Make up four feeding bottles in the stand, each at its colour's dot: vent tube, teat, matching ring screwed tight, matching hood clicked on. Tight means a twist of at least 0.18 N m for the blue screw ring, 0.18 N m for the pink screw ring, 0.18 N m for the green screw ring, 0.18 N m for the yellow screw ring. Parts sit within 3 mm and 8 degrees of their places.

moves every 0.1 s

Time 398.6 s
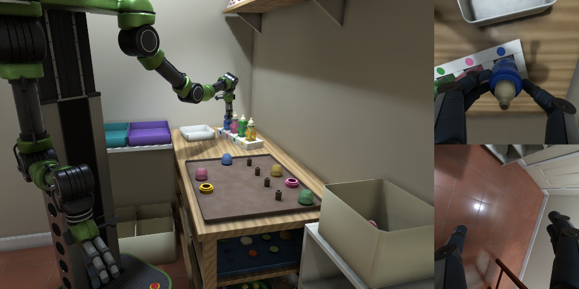C519 R433631388546573450550432446126t500425646i512574647m488574647e358592468 L518607699500600500491500600045t500531645i512470646m488468646e468557613

L499501499500502500500
L499501499500503500500
hold
hold
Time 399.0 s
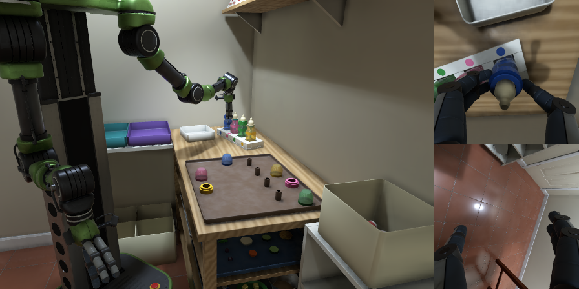C519 R433631388546573450550432447126t500425646i512574647m488574647e358592468 L518607699500600500493500600045t500531645i512470646m488468646e468558613

L499499500500500500500
hold
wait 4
L499499499500502500500
hold
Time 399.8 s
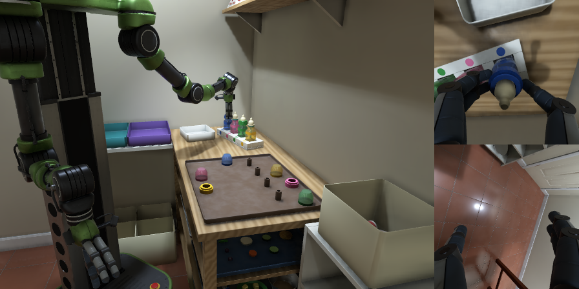C519 R433631388546573450550432447126t500425646i512574647m488574647e358592468 L518606699500600500493500600045t500531645i512470646m488468646e468557613

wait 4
Lt500491498i500507499m500508499
Lt500499500i500501500m500501500
Lt500502500i500499500m500499500
Lt500503500i500497500m500497500
